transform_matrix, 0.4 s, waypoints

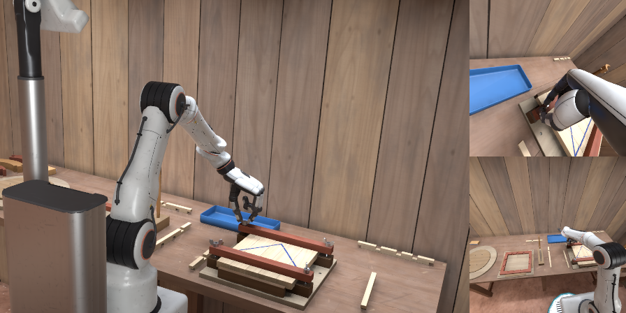R 682 -51 119, 0 0 -100, 48 -88 0, 8, tips 17 45 176, 23 87 178, 9 62 101, -14 58 90, -30 56 81. Base. Camera -825 -661 790, 88 39 -27, 42 -91 6
matrix: 0.875 0.484 0.003 0.682 0.484 -0.875 -0.004 -0.051 0.001 0.005 -1.000 0.119; gripper: 0.008; thumb: 0.017 0.045 0.176; index: 0.023 0.087 0.178; middle: 0.009 0.062 0.101; ring: -0.014 0.058 0.090; little: -0.030 0.056 0.081
base: 0.000 0.000 0.000

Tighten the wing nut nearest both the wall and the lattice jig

matrix: 0.908 0.418 0.000 0.667 0.418 -0.908 0.000 -0.051 0.000 0.000 -1.000 0.144; thumb: 0.022 0.045 0.177; index: 0.022 0.088 0.178; middle: 0.008 0.062 0.105; ring: -0.014 0.058 0.094; little: -0.030 0.056 0.083
